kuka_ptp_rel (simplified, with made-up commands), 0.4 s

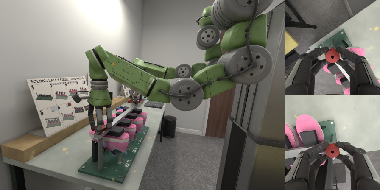R joints 5 -22 89 35 45 -128 137, 492 -237 999, 0 0 -100, -13 -99 0, 18, tips 19 -17 146, 18 17 146, -18 17 146, -18 -16 146. L joints 4 -11 57 69 65 -153 -154, 488 227 998, 0 0 -100, 83 -56 0, 18, tips 19 16 146, 18 -17 146, -18 -16 146, -18 17 146. Torso joints 824. Base. Camera 224 638 1219, 24 -95 -18, -97 -25 5

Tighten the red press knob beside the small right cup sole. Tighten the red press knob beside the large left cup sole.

R: PTP_REL {A1 0.09, A2 1.44, A3 -5.65, A4 6.86, A5 2.86, A6 -4.38, A7 -23.81}
R: GRIP(28.1)
R: SET_thumb({thumb_x 0.2, thumb_y -8.3, thumb_z 0.3})
R: SET_index({index_x 0.0, index_y 8.1, index_z 0.7})
R: SET_middle({middle_x 0.0, middle_y 7.9, middle_z 0.7})
R: SET_ring({ring_x 0.0, ring_y -9.0, ring_z 0.8})
L: PTP_REL {A1 -0.01, A2 -2.96, A3 5.56, A4 -4.20, A5 -4.09, A6 5.05, A7 22.73}
L: GRIP(29.5)
L: SET_thumb({thumb_x 0.1, thumb_y 8.6, thumb_z 0.4})
L: SET_index({index_x 0.0, index_y -8.4, index_z 0.5})
L: SET_middle({middle_x 0.0, middle_y -9.2, middle_z 0.7})
L: SET_ring({ring_x 0.0, ring_y 8.5, ring_z 0.4})
